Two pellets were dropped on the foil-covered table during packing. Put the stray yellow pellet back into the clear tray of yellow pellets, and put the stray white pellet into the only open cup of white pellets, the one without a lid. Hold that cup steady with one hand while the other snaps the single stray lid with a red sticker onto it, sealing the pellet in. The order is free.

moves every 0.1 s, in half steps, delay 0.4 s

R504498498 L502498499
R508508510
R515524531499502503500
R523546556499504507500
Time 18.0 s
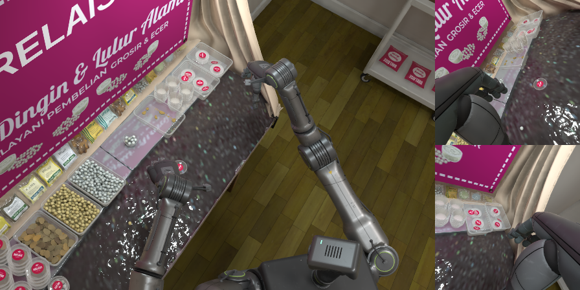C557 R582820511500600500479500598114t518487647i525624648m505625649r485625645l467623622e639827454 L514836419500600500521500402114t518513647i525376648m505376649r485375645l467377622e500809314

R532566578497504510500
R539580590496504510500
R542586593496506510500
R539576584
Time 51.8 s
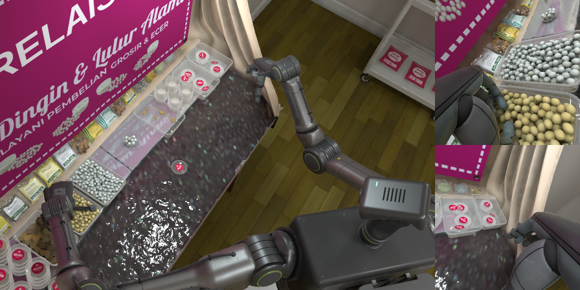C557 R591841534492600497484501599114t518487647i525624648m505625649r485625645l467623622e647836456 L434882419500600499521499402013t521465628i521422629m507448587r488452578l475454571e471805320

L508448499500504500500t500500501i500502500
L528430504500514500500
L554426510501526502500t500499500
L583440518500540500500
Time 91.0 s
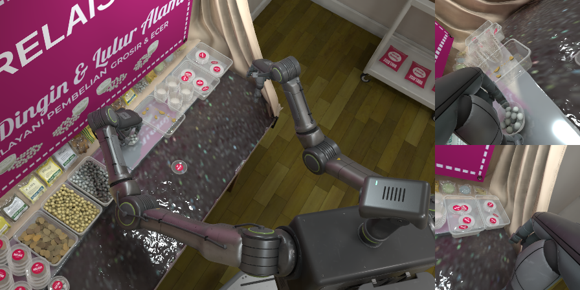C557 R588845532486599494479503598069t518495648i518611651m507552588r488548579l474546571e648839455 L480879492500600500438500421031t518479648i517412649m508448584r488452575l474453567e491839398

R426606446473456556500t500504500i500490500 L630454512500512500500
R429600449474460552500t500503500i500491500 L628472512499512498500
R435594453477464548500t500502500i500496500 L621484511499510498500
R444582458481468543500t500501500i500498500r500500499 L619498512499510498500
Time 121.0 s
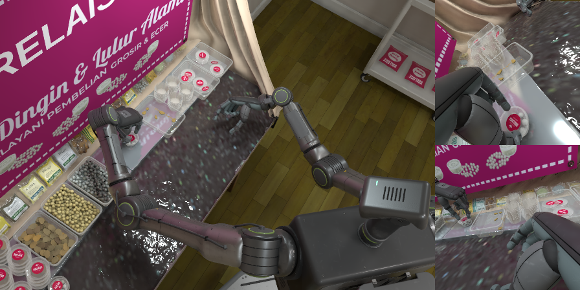C557 R567872508448564444427501568045t517513648i518599649m507552589r489548579l475547570e660853451 L480879491500600500439500421023t518473648i518416649m508448580r488450571l475452564e492840397

Lt500506500i500493500m500502505r500501506l500500504
Lt500508500i500491500m500502505r500501506
Lm500501504r500501504
Lm500498503l500501502
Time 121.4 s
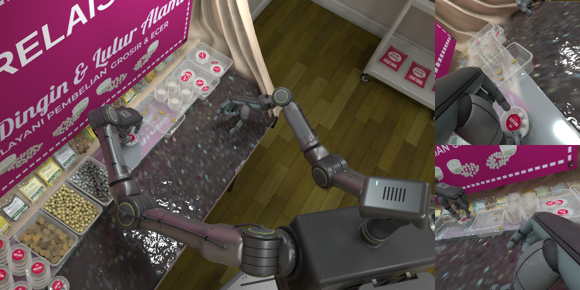C557 R567872508448564444427501568045t517513648i518599649m507552589r489548579l475547570e660853451 L480879492500600500439500421023t518473648i518416649m508448581r488451572l475452565e492840397

hold
hold
Ll500501501
hold
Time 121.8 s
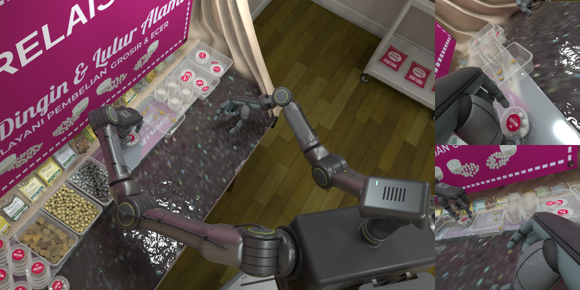C557 R567872508448564444427501568045t517513648i518599649m507552589r489548579l475547570e660853451 L480879492500600500439500421034t518480648i518408649m508450587r489452578l475452569e492840397

hold
hold
L502482499
L500456500
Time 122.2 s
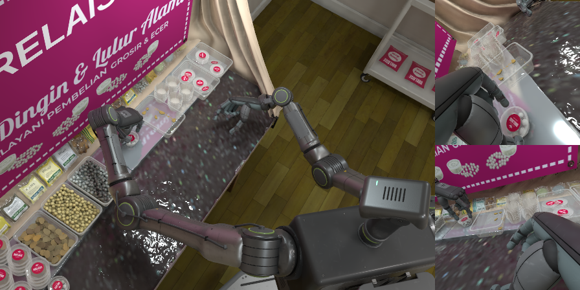C557 R567872508448564444427501568045t517513648i518599649m507552589r489548579l475547570e660853451 L480879492500600500439500421035t518481648i518407649m508448588r489453578l474453570e492840397

L488424503
R504496498 L469400504499502503500
L457398507
L455414507
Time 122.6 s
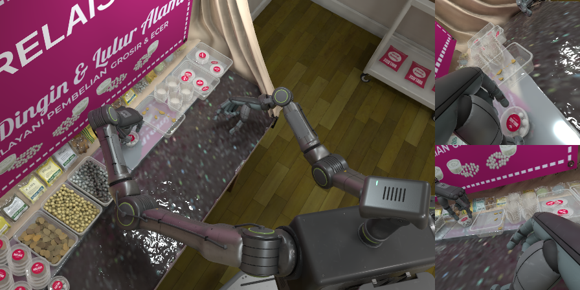C557 R567872508448564444427501568045t517513648i518599649m507552589r489548579l475547570e660853451 L480878492500600500439500421036t518481648i518407649m508448588r489453578l474454571e491839397

R502498499 L463442504500500500500
L479466502
hold
L497492499
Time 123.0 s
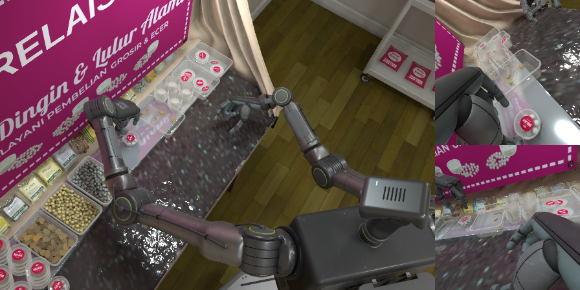C557 R567872508448564444427501568045t517513648i518599649m507552589r489548579l475547570e660853451 L475864493499600500438500421036t518481648i518407649m508448588r489453578l474454571e488829401

hold
hold
hold
hold
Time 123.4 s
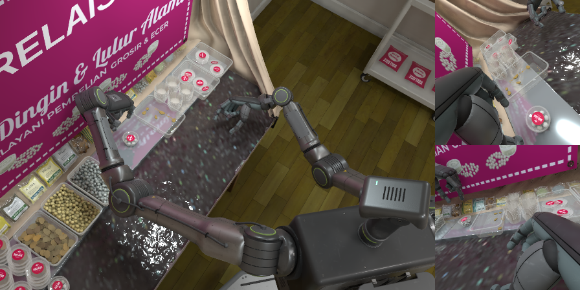C557 R567872508448564444427501568045t517513648i518599649m507552589r489548579l475547570e660853451 L471859493500600500438500421036t518481648i518407649m508448588r489453578l474454571e487826403

hold
hold
hold
hold
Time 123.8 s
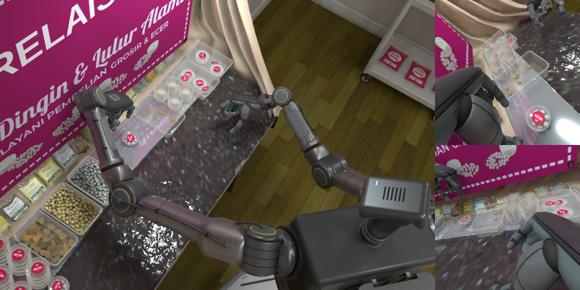C557 R567872508448564444427501568045t517513648i518599649m507552589r489548579l475547570e660853451 L471859493500600500438500421036t518481648i518407649m508448588r489453578l474454571e487826403

hold
hold
hold
hold
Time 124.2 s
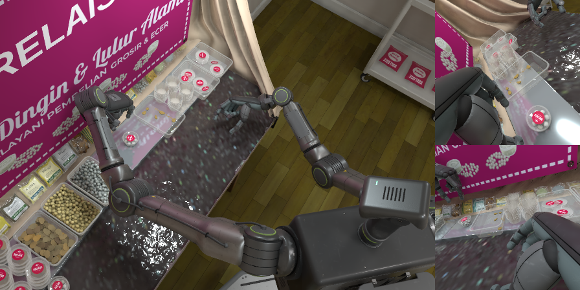C557 R567872508448564444427501568045t517513648i518599649m507552589r489548579l475547570e660853451 L471859493500600500438500421036t518481648i518407649m508448588r489453578l474454571e487826403

hold
hold
hold
hold
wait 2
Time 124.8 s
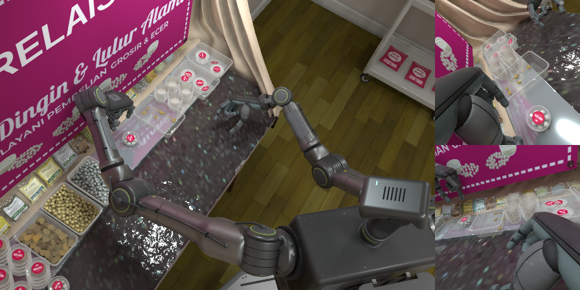C557 R567872508448564444427501568045t517513648i518599649m507552589r489548579l475547570e660853451 L471859493500600500438500421036t518481648i518407649m508448588r489453578l474454571e487826403

hold
hold
hold
hold
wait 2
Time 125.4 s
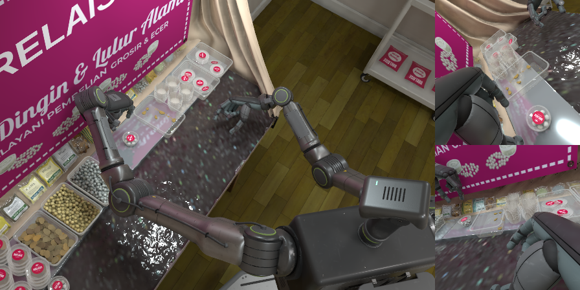C557 R567872508448564444427501568045t517513648i518599649m507552589r489548579l475547570e660853451 L471859493500600500438500421036t518481648i518407649m508448588r489453578l474454571e487826403

hold
hold
hold
hold
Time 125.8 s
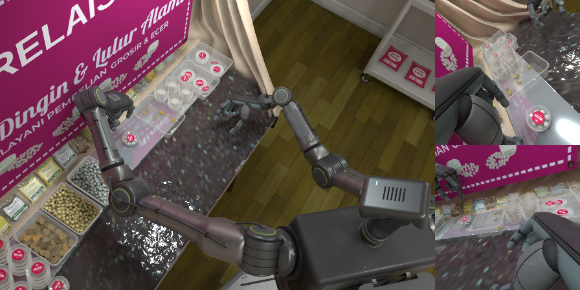C557 R567872508448564444427501568045t517513648i518599649m507552589r489548579l475547570e660853451 L471859493500600500438500421036t518481648i518407649m508448588r489453578l474454571e487826403

hold
hold
hold
hold
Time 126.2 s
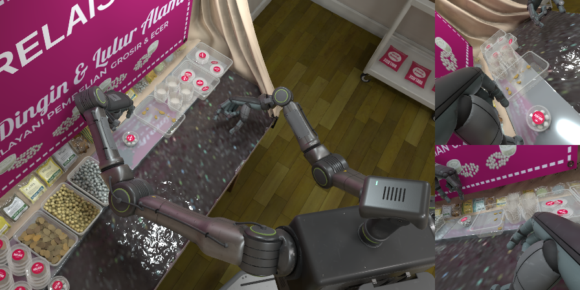C557 R567872508448564444427501568045t517513648i518599649m507552589r489548579l475547570e660853451 L471859493500600500438500421036t518481648i518407649m508448588r489453578l474454571e487826403

hold
hold
hold
hold
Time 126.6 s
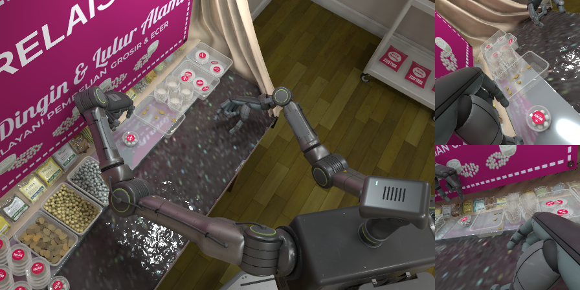C557 R567872508448564444427501568045t517513648i518599649m507552589r489548579l475547570e660853451 L471859493500600500438500421036t518481648i518407649m508448588r489453578l474454571e487826403

hold
hold
hold
hold
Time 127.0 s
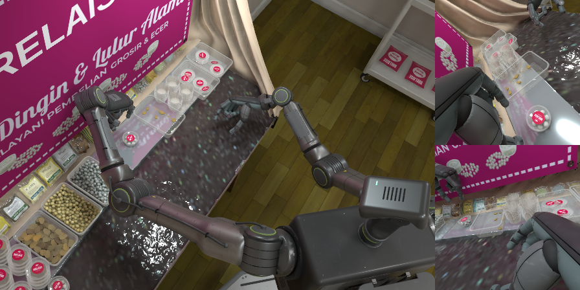C557 R567872508448564444427501568045t517513648i518599649m507552589r489548579l475547570e660853451 L471859493500600500438500421036t518481648i518407649m508448588r489453578l474454571e487826403

hold
hold
hold
hold
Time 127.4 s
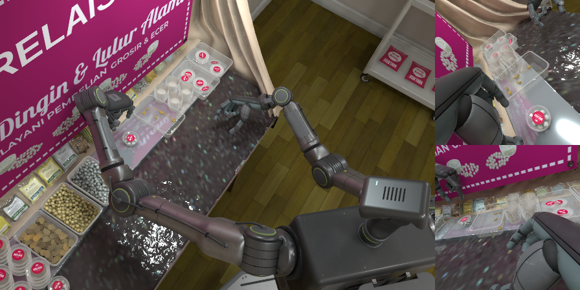C557 R567872508448564444427501568045t517513648i518599649m507552589r489548579l475547570e660853451 L471859493500600500438500421036t518481648i518407649m508448588r489453578l474454571e487826403

hold
hold
hold
hold
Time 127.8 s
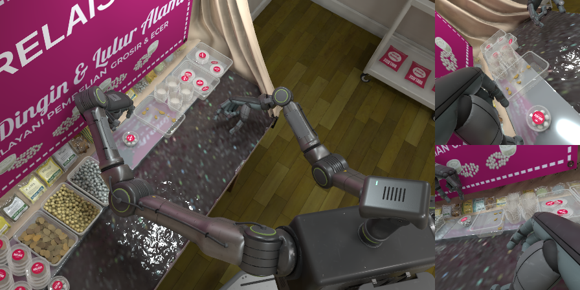C557 R567872508448564444427501568045t517513648i518599649m507552589r489548579l475547570e660853451 L471859493500600500438500421036t518481648i518407649m508448588r489453578l474454571e487826403

hold
hold
hold
hold
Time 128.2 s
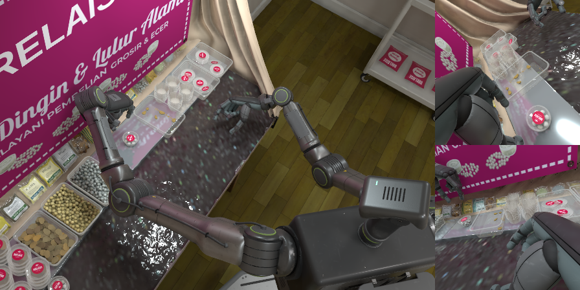C557 R567872508448564444427501568045t517513648i518599649m507552589r489548579l475547570e660853451 L471859493500600500438500421036t518481648i518407649m508448588r489453578l474454571e487826403

hold
hold
hold
hold
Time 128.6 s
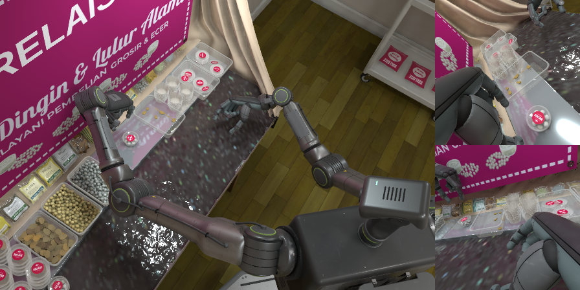C557 R567872508448564444427501568045t517513648i518599649m507552589r489548579l475547570e660853451 L471859493500600500438500421036t518481648i518407649m508448588r489453578l474454571e487826403

done
